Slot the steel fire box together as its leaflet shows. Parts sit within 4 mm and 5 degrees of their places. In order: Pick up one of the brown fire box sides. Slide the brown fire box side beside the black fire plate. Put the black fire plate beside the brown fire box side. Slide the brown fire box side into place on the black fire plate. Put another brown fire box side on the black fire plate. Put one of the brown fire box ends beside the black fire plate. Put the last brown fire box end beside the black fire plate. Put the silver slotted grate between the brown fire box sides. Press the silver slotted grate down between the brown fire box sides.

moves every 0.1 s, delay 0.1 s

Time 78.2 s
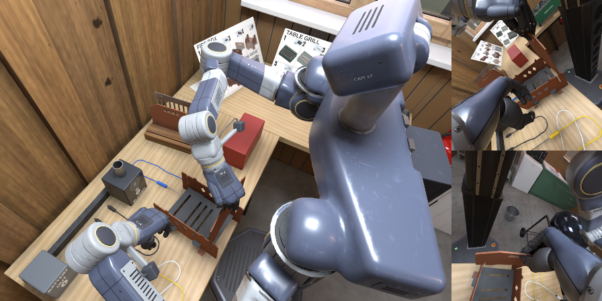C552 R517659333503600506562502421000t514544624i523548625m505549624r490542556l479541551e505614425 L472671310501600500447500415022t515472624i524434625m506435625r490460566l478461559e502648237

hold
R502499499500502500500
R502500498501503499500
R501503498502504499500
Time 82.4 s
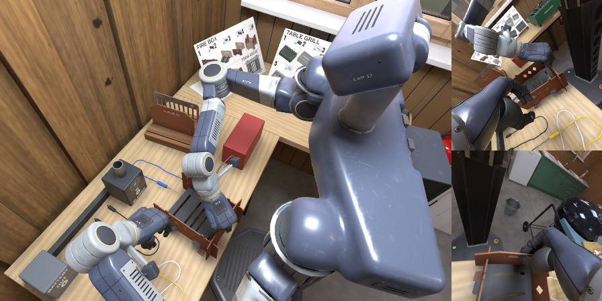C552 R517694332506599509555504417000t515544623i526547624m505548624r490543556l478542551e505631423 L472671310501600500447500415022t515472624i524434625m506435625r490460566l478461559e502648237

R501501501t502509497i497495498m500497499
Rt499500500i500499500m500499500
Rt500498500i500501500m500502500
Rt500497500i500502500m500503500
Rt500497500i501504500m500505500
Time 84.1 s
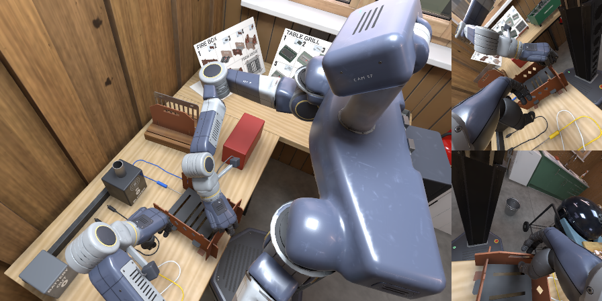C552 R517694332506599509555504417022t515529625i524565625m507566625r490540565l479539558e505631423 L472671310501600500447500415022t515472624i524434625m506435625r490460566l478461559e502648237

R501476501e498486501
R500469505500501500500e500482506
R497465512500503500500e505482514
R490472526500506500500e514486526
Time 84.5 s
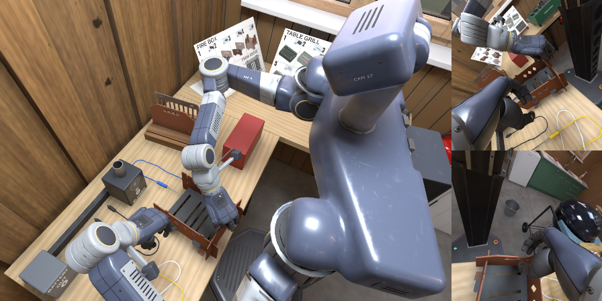C552 R517684333506599509555504416022t515529625i524565625m507566625r490540566l479539559e505625424 L472671310501600500447500415022t515472624i524434625m506435625r490460566l478461559e502648237

R482487543499509501500e527494540
R478497553499511501500e536500546
R478499556500512501500e540501543
R477499556500513501500e540501535
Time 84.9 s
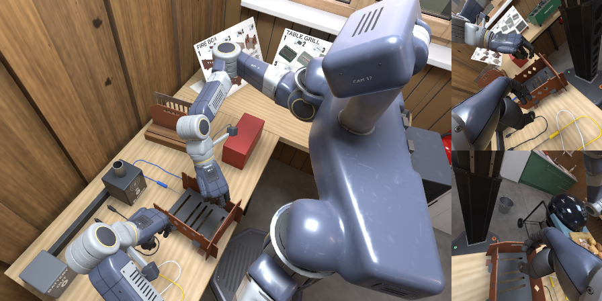C552 R509677349506600507544504410022t515529625i524565625m507566625r490540566l479539559e516622441 L472671310501600500447500415022t515472624i524434625m506435625r490460566l478461559e502648237

R476500554500512501500e539501530
R476501553500512502500e536501523
R475500554500512502500e532501518
R475500555500512501500e528501514
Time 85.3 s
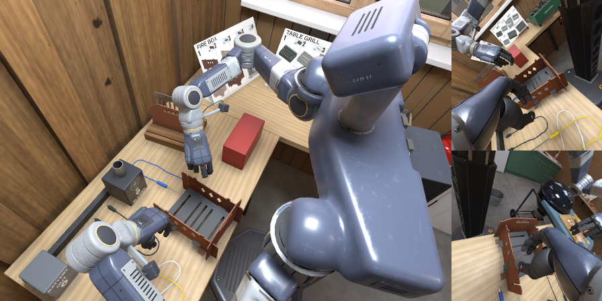C552 R497677373505600505525503403022t515529625i524565625m507566625r490540566l479539559e533622455 L472671310501600500447500415022t515472624i524434625m506435625r490460566l478461559e502648237

R476500554500512501500e523502510
R477499554500512501500e520500508
R477500555500512501500e515500506
R477500555500513502500e511500504
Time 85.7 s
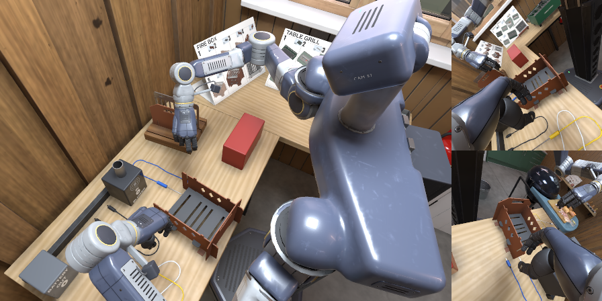C552 R485677397504600503507502400022t515529625i524565625m507566625r490540566l479539559e544623460 L472671310500600500447500415022t515472624i524434625m506435625r490460566l478461559e502648237

R477499554500513502500e506501502
R476500553500512502500e500500500
R476500553500512501500e494500498
R477499552500512501500e490498497
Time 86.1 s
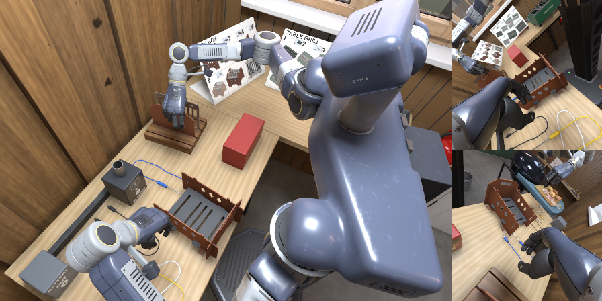C552 R474677421502600501487501401022t515529625i524565625m507566625r490540566l479539559e548624462 L472671310500600500447500415022t515472624i524434625m506435625r490460566l478461559e502648237

R479499549500511502500
R483500540501509502500
R488500527501506501500
R494500514501504500500
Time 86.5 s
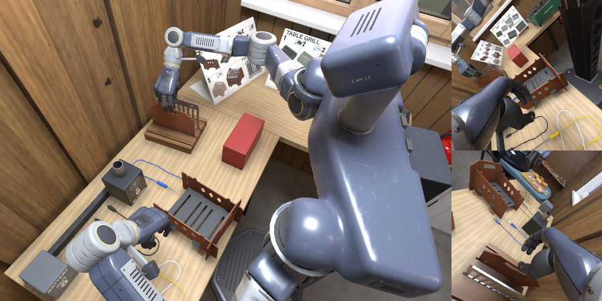C552 R463677443500600500471500404022t515529625i524565625m507566625r490540566l479539559e544624460 L472671310500600500447500415022t515472624i524434625m506435625r490460566l478461559e502648237

R498499504
R500499500
hold
hold
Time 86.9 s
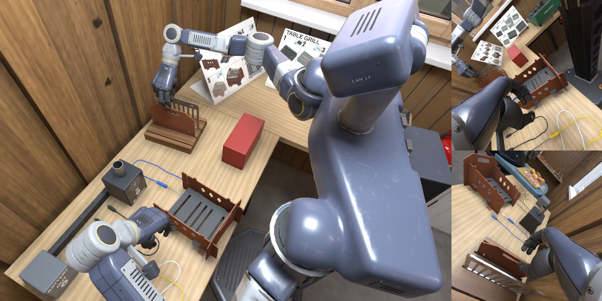C552 R461677447500600500467500406022t515529625i524565625m507566625r490540566l479539559e542623459 L472671310500600500447500415022t515472624i524434625m506435625r490460566l478461559e502648237

hold
hold
hold
R501499498
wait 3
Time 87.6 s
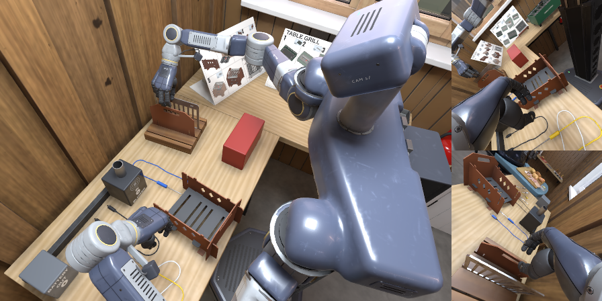C552 R461677446500600501467501405022t515529625i524565625m507566625r490540566l479539559e542623459 L472671310500600500447500415022t515472624i524434625m506435625r490460566l478461559e502648237

R501503500
R501508500
R501515499
R502520499e497508498
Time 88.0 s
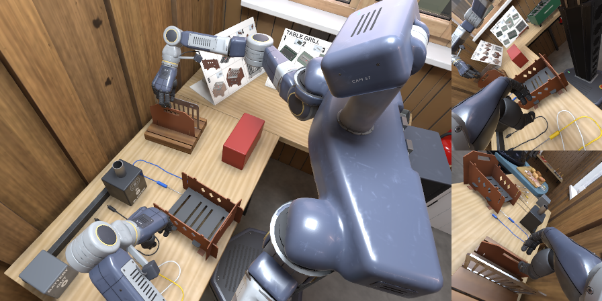C552 R461681446500600500467501406022t515529625i524565625m507566625r490540566l479539559e541626459 L472671310500600500447500415022t515472624i524434625m506435625r490460566l478461559e502648237

R502522500e497508497
R501521500e496510496
R501516499e496509497
R501509499e497506498
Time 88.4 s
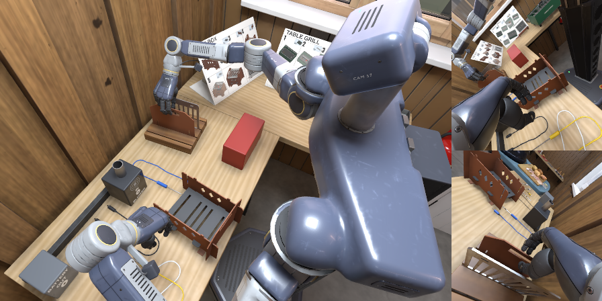C552 R461689447501600500467501406022t515529625i524565625m507566625r490540566l479539559e541629458 L472671310500600500447500415022t515472624i524434625m506435625r490460566l478461559e502648237

R501503499e497502499
hold
R501499499
Rt500505500i500497500m500496500
Ri500496500m500495500
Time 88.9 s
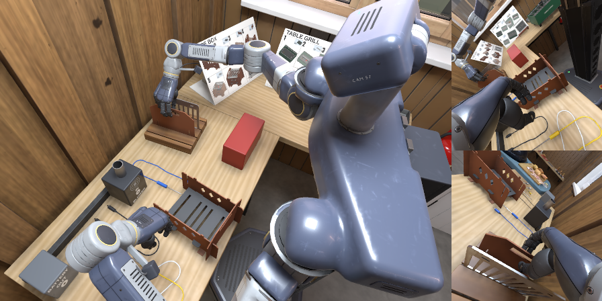C552 R461691446500600501467501405022t515529625i524565625m507566625r490540566l479539559e541630458 L472671310500600500447500415022t515472624i524434625m506435625r490460566l478461559e502648237

Rt500506500m500495500
Rt500505500i500496500m500495500
Rt500505500i500496500m500495500
Rt500505500i500496500m500495500
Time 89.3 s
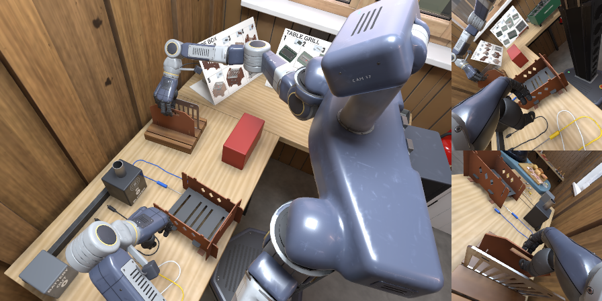C552 R461691446500600501467501405009t516535625i524560625m507559625r490540566l479539559e541630458 L472671310500600500447500415022t515472624i524434625m506435625r490460566l478461559e502648237

Rt499505500i500496500m500495500
Rt499505500i500496500m500495500
Rt500504500i500496500m500495500
Ri500495500
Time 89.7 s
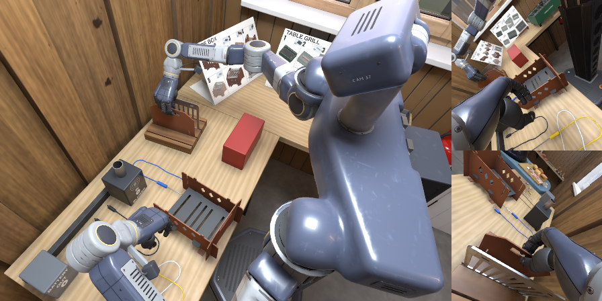C552 R461691446500600501467501405000t515540625i524556625m507554626r490540566l479539559e541630458 L472671310500600500447500415022t515472624i524434625m506435625r490460566l478461559e502648237

Ri500495500
Rt500506498i499498499m499496498
Rt501512496i499497498m499494497r500500498l500501498
R501496499t502518493i498495497m499492495r500500497l501500497
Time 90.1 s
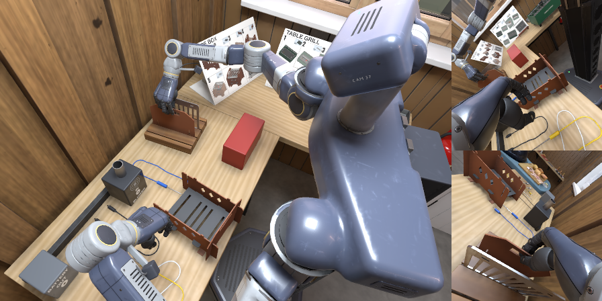C552 R461691446500600501467501405000t515542625i524552625m506551626r490540566l479539559e541630458 L472671310500600500447500415022t515472624i524434625m506435625r490460566l478461559e502648237

R501491499t502522491i498492497m499489494
R501483499r500500497l501501498
R501474499t502519492r500500497l500500498
R502468499i498491496l500500498
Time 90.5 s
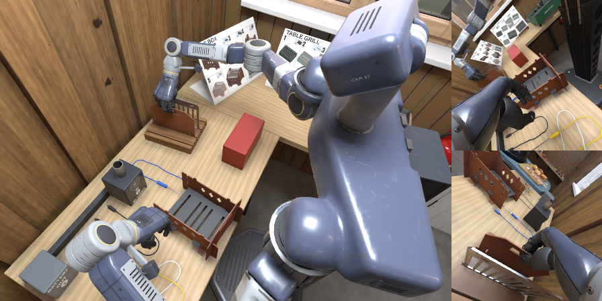C552 R461687446501600501467501405000t516545624i524553625m506550625r490540562l479540556e541627459 L472671310501600500447500415022t515472624i524434625m506435625r490460566l478461559e502648237

R503470498r500500497l500500498
R502478498t501519492l500501498e498488501
R501486499r500501497l500501498e497492499
Rl500501498e497496499
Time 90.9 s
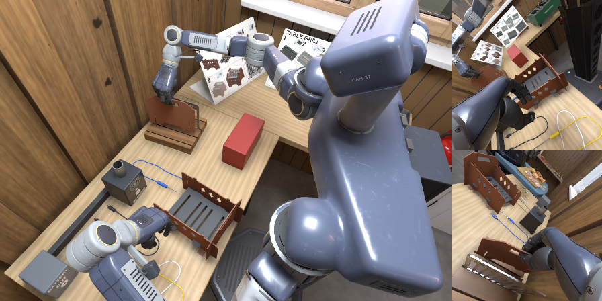C552 R462677446500600501467501405000t516545624i524552625m506550625r490540559l479540554e542623460 L472671310500600500447500415022t515472624i524434625m506435625r490460566l478461559e502648237

R501496499
Rr499501499l500501499
Rr499501499l500501499
hold
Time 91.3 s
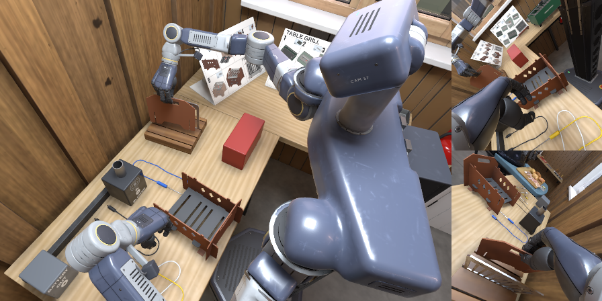C552 R461676447500600501467501405000t516545624i524552625m506551625r490541557l479541552e542622460 L472671310501600500447500415022t515472624i524434625m506435625r490460566l478461559e502648237

Rr500501499
hold
Rr500501499
R502497498
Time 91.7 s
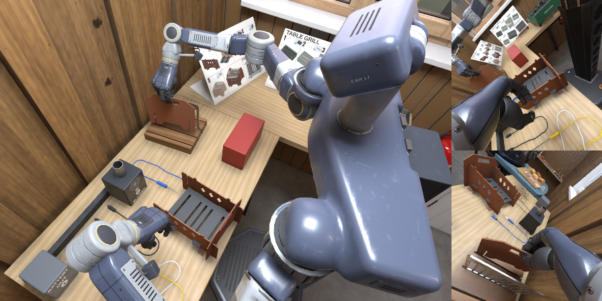C552 R461676446500600501467501405000t516545624i524552625m506551625r490542556l478542551e542623460 L472671310500600500447500415022t515472624i524434625m506435625r490460566l478461559e502648237

R502497498
hold
hold
R502495493499497500500
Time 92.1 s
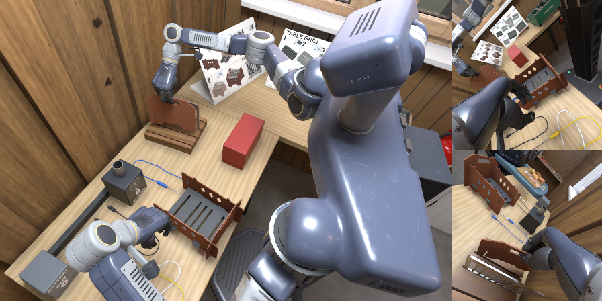C552 R462676446500600501467501406000t516545624i524552625m506551625r490543556l478542551e542623460 L472671310501600500447500415022t515472624i524434625m506435625r490460566l478461559e502648237

R503491484500494500500
R503486471500489500500
R504483461500485500500e490492496
R505481455500483500500e489491495
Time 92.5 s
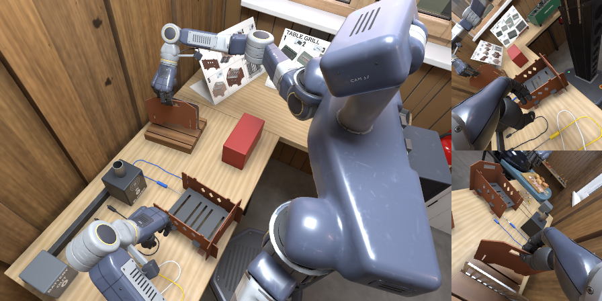C552 R462673440500600500476500403000t516545624i524552625m506551625r490543556l478542551e541622459 L472671310501600500447500415022t515472624i524434625m506435625r490460566l478461559e502648237

R506480453500483500500e485491493
R506480454500482499500e482492491
R506482454500482500500e478492489
R506484455499482500500e478494488
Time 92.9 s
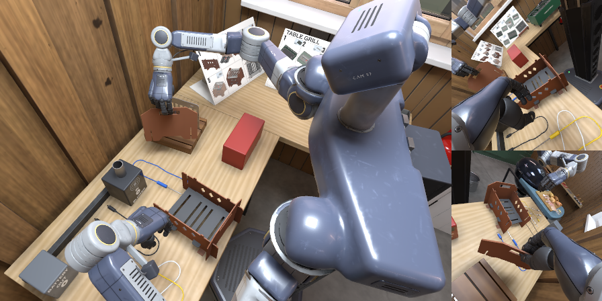C552 R465665417501600501507501400000t516546624i524552625m506551625r490543556l478542551e533617456 L472671310501600500447500415022t515472624i524434625m506435625r490460566l478461559e502648237

R505484455499483500500e477493487
R507489454500483499500e474496483
R506489454500482499500e475495481
R506491455500482500500e474496479
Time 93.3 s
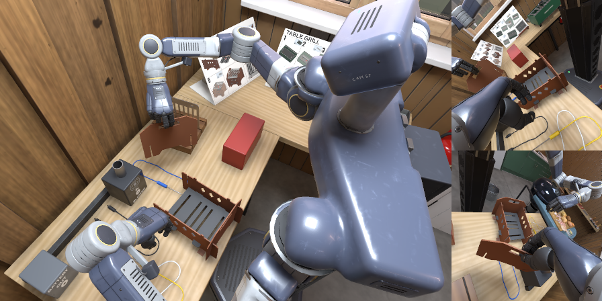C552 R467661400501600501530501405000t516546624i524552625m506551625r490543556l478542551e526615451 L472671310501600500447500415022t515472624i524434625m506435625r490460566l478461559e502648237

R506493455500482500500e473497476
R506494455500482500500e473498473
R506496456499483500500e472498470
R506496457499483499500e475498469
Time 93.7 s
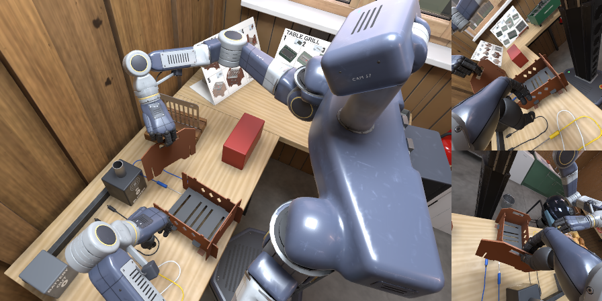C552 R470658377500600502558501419000t516546624i524552625m506551625r490543556l478542551e512614437 L472671310501600500447500415022t515472624i524434625m506435625r490460566l478461559e502648237

R506496460500484500500e477499468
R506497471500488500500e484498475
R505497483500493500500
R503496493500497500500
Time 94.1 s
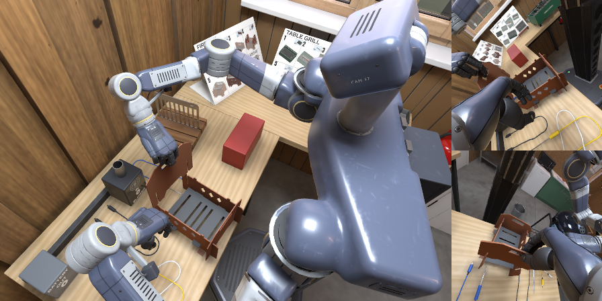C552 R472658363501600502573500432000t516546624i524552625m506551625r490543556l478542551e506613428 L472671309501600500447500415022t515472624i524434625m506435625r490460566l478461559e502648237

hold
hold
Rt501518492
hold
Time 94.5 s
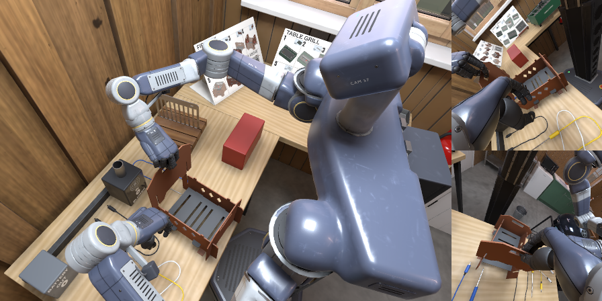C552 R473658361501600502575500434000t516546624i524552625m506551625r490543556l478542551e505613426 L472671310500600500447500415022t515472624i524434625m506435625r490460566l478461559e501648237

hold
R502498501
R502498502
hold
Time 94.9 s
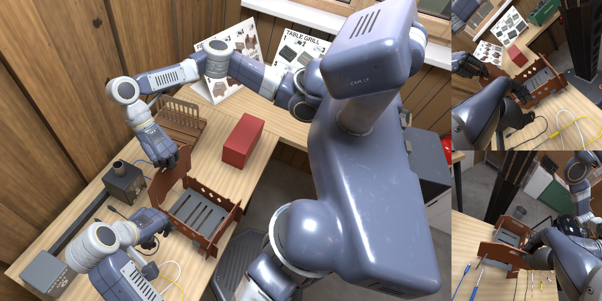C552 R473658361501600502575500434000t516546624i524552625m506551625r490543556l478542551e505613426 L472671310501600500447500415022t515472624i524434625m506435625r490460566l478461559e501648237

hold
hold
R501499500500502500500
R501501500500503500500
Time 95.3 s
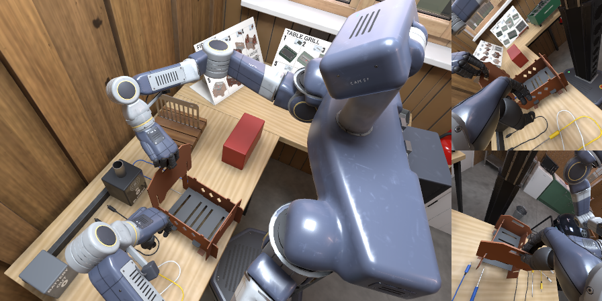C552 R473658361501600502575500434000t516546624i524552625m506551625r490543556l478542551e505613426 L472671310501600500447500415022t515472624i524434625m506435625r490460566l478461559e501648237

R502504501500504500500
R502506501500505500500
R501507501
R501508500
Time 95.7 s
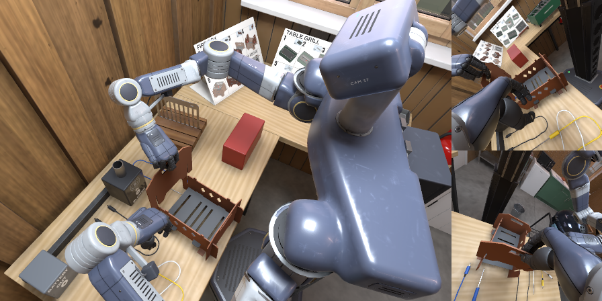C552 R472661361502600502571500429000t516546624i524552625m506551625r490543556l478542551e506615428 L472671310501600500447500415022t515472624i524434625m506435625r490460566l478461559e501648237

R502511500
R502515500e500507500
R501519500e501508500
R502520500e500511499
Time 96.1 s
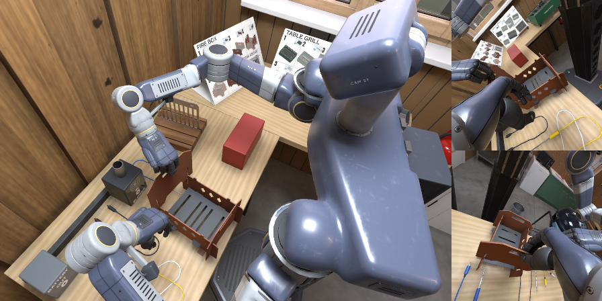C552 R472667361501600502570500429000t516546624i524552625m506551625r490543556l478542551e506618428 L472671310501600500447500415022t515472624i524434625m506435625r490460566l478461559e501649237

R502514500e500508499
R502508501e501505500
R502502501i498491496e500502499
R502499500
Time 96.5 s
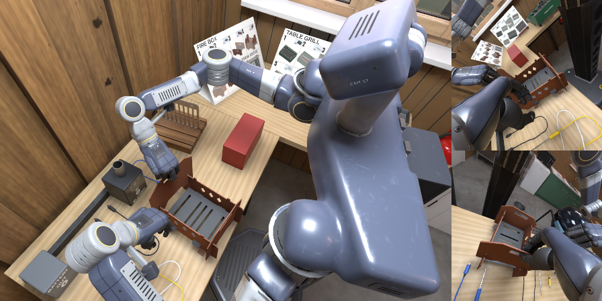C552 R472675361502600502570500429000t516546624i524552625m506551625r490543556l478542551e506622428 L472671310501600500447500415022t515472624i524434625m506435625r490460566l478461559e502648237

hold
Ri497492497
hold
hold
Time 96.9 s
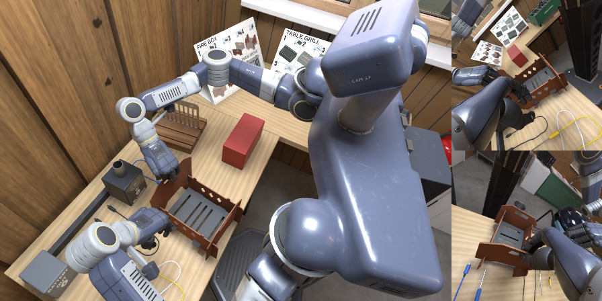C552 R472675361501600502570500429000t516546624i524551624m506551625r490543556l478542551e506622428 L472671310501600500447500415022t515472624i524434625m506435625r490460566l478461559e502648237

R502499501i498491496
R502502501
R502504500
R502505500
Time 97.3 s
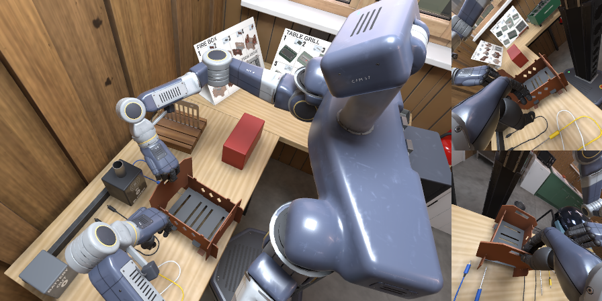C552 R472676361502600502570500429000t516546624i524551625m506551625r490543556l478542551e506622428 L472671310501600500447500415022t515472624i524434625m506435625r490460566l478461559e502648237

R502506500
R502507501
R502508501
R502511500e499504498
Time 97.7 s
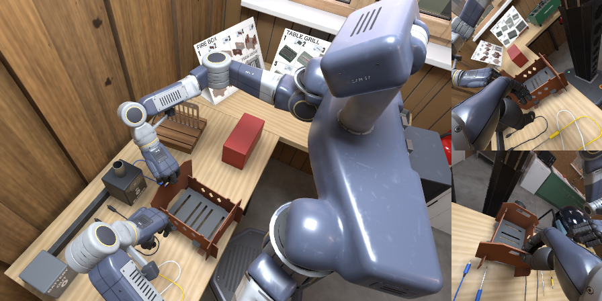C552 R473680361501600502570500429000t516546624i524551625m506551625r490543556l478542551e507625427 L472671310501600500447500415022t515472624i524434625m506435625r490460566l478461559e502648237

R502517500e498506497
R501521500e499510496
R501520500e500511496
R501516501e499508496
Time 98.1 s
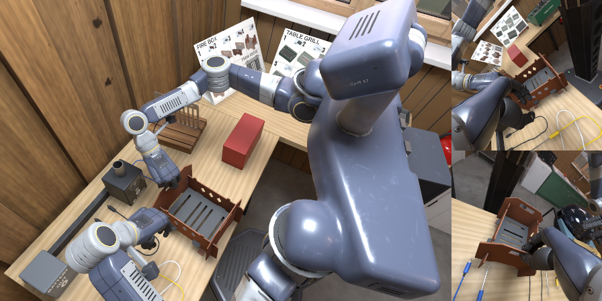C552 R472689361502600502570500429000t516546624i524551625m506551625r490543556l478542551e507629426 L472671310501600500447500415022t515472624i524434625m506435625r490460566l478461559e501648237

R502510501
R502504501
hold
hold
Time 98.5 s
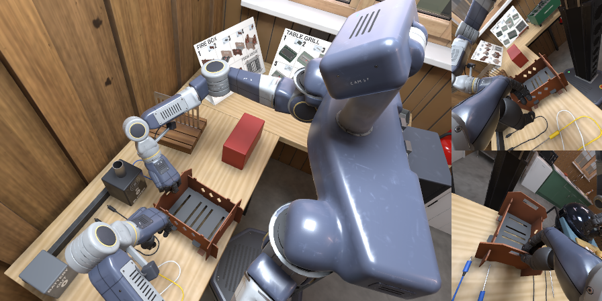C552 R472694361502600502570500429000t516546624i524551624m506550625r490543556l478542551e507631426 L472671310501600500447500415022t515472624i524434625m506435625r490460566l478461559e501648237

R502501501t501513495i498494498m499492496
Rt500505498i499498499m500497498
Rt500499500i500501500m500501500
Rt500493500i501507500m500507500r500499502l500499502
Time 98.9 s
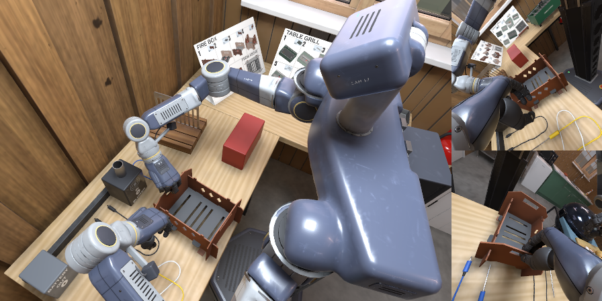C552 R473694361502600502570500429000t516545624i523551625m506551625r490543556l478542551e507631426 L472671310500600500447500415022t515472624i524434625m506435625r490460566l478461559e501648237

Rt499485500i501515501m500514500r500499504l500499503
R501499500t499485500i501512501r500497505l501497504
Ri500508500m500511500r500499506l501498505
Ri499502500m500504500l500500503
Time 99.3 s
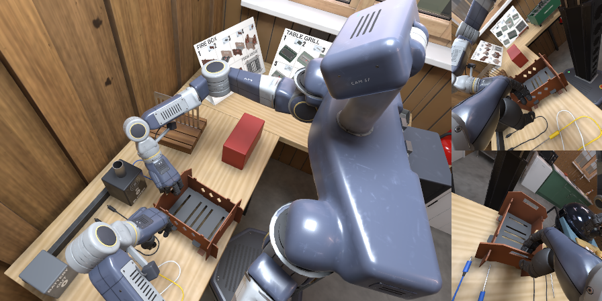C552 R473694361502600502570500429017t515531624i524564625m506564625r490540560l479540554e507631426 L472671310500600500447500415022t515472624i524434625m506435625r490460566l478461559e501648237

Rm500501500r500500504l500500503
hold
Rr500500502l500500502
Rl500500502
R502499501r500500501 L501499502
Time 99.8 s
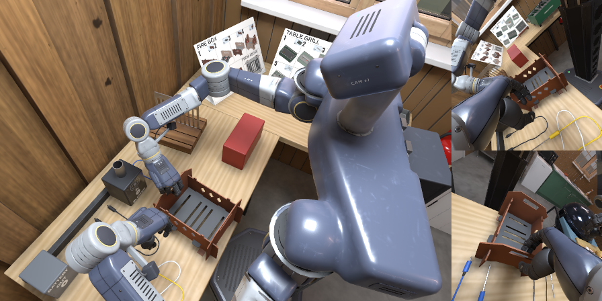C552 R472694361502600502570500429022t515529624i523565625m506566625r490540565l478539559e507631426 L472671310501600500447500415022t515472624i524434625m506435625r490460566l478461559e501648237

R502494501 L499499507500499500500
R502488501 L495498515500497500500
R504481502500502500500 L488497528500494500500
R508475505500505500500e505487512 L483496541500492501500
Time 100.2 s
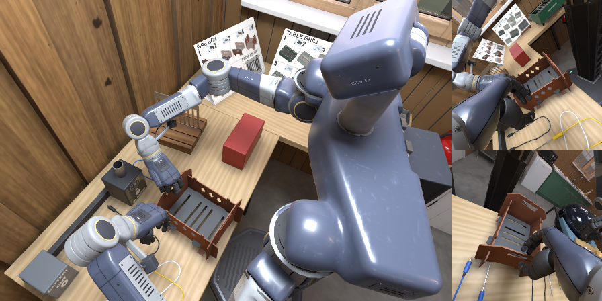C552 R473689361501600502570500428022t515529624i523565625m506566625r490540566l478539560e507629427 L469670316501600500451501413022t515472624i524434625m506435625r490460566l478461559e497648241

R518474511500512500500 L481496549500491501500
R529478518500519500500 L480496552500490500500
R537481523500524501500e543493548 L479496553500490500500e473487534
R541482526500527501500e552490548 L478496553500490501500
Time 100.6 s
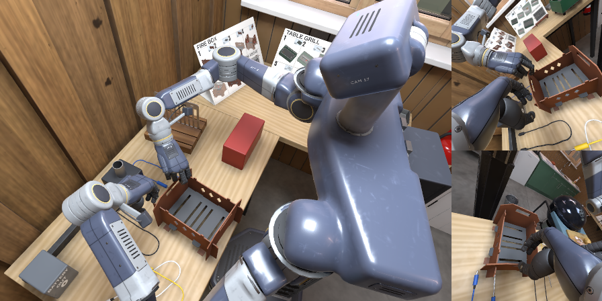C552 R482680367501600502553501415022t515529624i523565625m506566625r490540566l478539560e514626439 L460669335501600500462501407022t515472624i524434625m506435625r490460566l478461559e487645251

R543482526499528500500e560489544 L478496552500490501500
R543482524499528500500 L478496551501489501500
R542482524500528500500 L478496551501489501500
R542482524500528500500 L478497552500490501500e488484546
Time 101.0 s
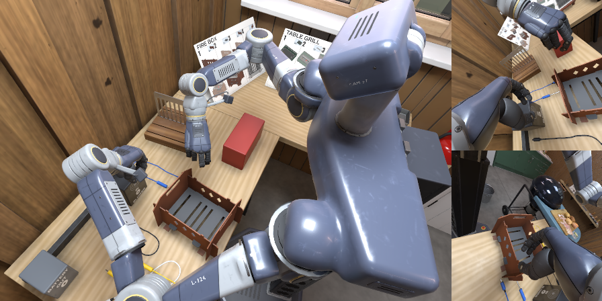C552 R502671381501600501507501400022t515529624i523565625m506566625r490540566l478539560e548619462 L447668361501600500479500402022t515472624i524434625m506435625r490460566l478461559e475638273

R542483524499528500500 L477496552500490501500e491482548
R541484524499528500500 L477496552501490501500e494483550
R539484523500527500500 L478497549501490501500
R536485520500525500500e580491479 L480497543500491502500
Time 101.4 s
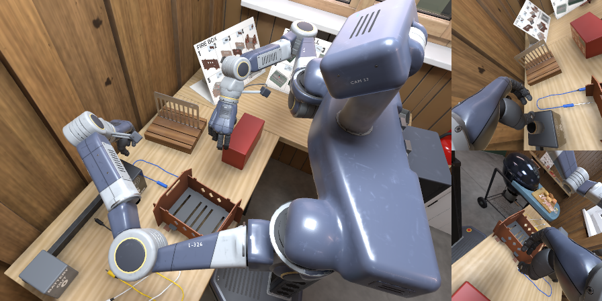C552 R517665391500600500469500405022t515529624i523565625m506566625r490540566l478539560e577615466 L438667381502600500492500400022t515472624i524434625m506435625r490460566l478461559e472632289

R527489514500518500500 L485497530501493502500
R517493508500511500500 L491498517501495501500
R507496503500505499500 L494499506
hold
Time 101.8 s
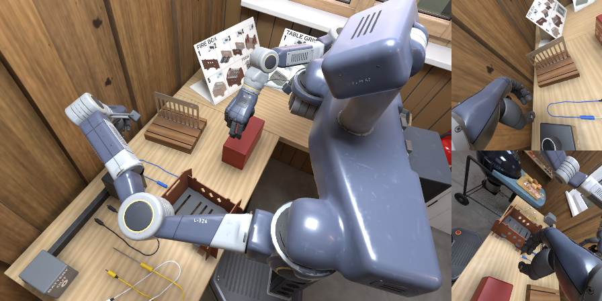C552 R528661397499600500447499415022t515529624i523565625m506566625r490540566l478539560e607613457 L432666394501600500501500400022t515472624i524434625m506435625r490460566l478461559e473627306

hold
hold
hold
hold
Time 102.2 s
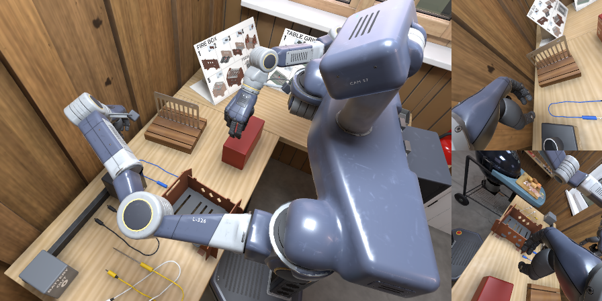C552 R527661397500600500447500415022t515529624i523565625m506566625r490540566l478539560e606613458 L431666394500600500501500400022t515472624i524434625m506435625r490460566l478461559e473627306

R501499498 L502499498
R501499497 L502499498
L501499498
hold
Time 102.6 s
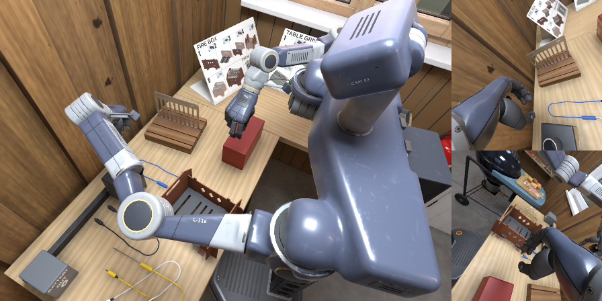C552 R527660397500600500447500415022t515529624i523565625m506566625r490540566l478539560e606613458 L431666394500600500501500400022t515472624i524434625m506435625r490460566l478461559e473627305

hold
hold
B500498496
B501494484
B501488467
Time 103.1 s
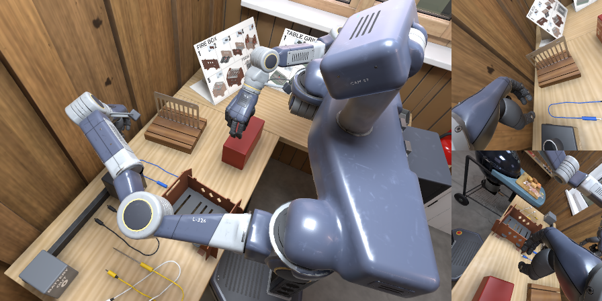C552 R528660397500600500446500416022t515529624i523565625m506566625r490540566l478539560e607613458 L432666395500600500500500400022t515472624i524434625m506435625r490460566l478461559e473627306

B501482452
B501478442
B501476437
B501476437
